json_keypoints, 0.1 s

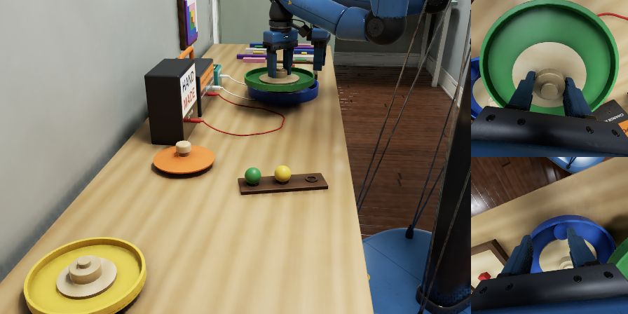R 431 92 103, 1 0 -100, -65 76 0, 56. L 371 300 123, 0 0 -100, -4 100 0, 47. Base. Camera -702 1090 495, 77 -45 -44, -51 -86 -1
{"right": {"points": [430.0, 91.8, 222.6, 455.7, 63.3, 102.8, 406.1, 120.9, 102.5]}, "left": {"points": [371.2, 299.7, 243.2, 369.2, 333.0, 123.2, 372.1, 266.3, 123.2]}, "base": [0.0, 0.0, 0.000]}

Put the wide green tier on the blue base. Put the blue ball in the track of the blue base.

{"right": {"points": [435.4, 42.4, 242.3, 459.0, 11.6, 122.6, 412.6, 71.7, 122.1]}, "left": {"points": [409.6, 266.4, 242.9, 408.6, 294.3, 122.9, 409.5, 238.4, 122.9]}, "base": [0.1, -0.2, 0.000]}
